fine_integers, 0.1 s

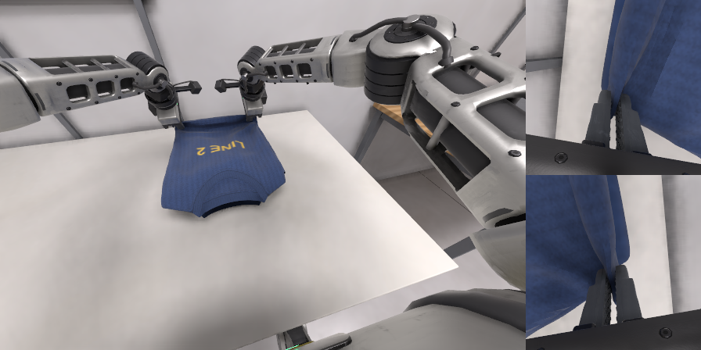R 685 -113 111, 52 1 -85, 85 1 52, 7. L 688 116 111, 52 1 -85, -85 -1 -52, 7. Base. Head -14 46. Camera 118 -20 405, 68 -17 -72, -25 -97 0
68488,-11338,11100,18993,19281,5384,732,68795,11574,11133,-19240,18976,-5356,745,0,0,0,-2479,7995

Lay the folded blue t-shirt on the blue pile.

69566,-11330,10444,18906,19179,5583,689,69819,11576,10490,-19184,18918,-5389,714,-13,0,0,-2475,7972
